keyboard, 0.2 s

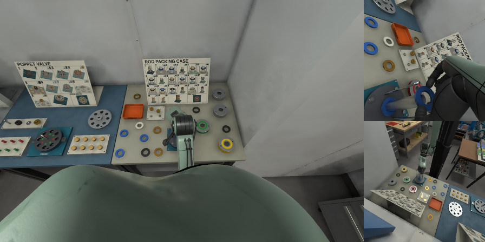R -19 700 416, 24 95 18, -53 -2 85, 28, tips 22 24 129, 22 88 131, 8 54 76, -14 52 67. Base. Head 34 58. Camera 880, 0 85 53, 100 0 0

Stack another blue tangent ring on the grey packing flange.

> f3 x15
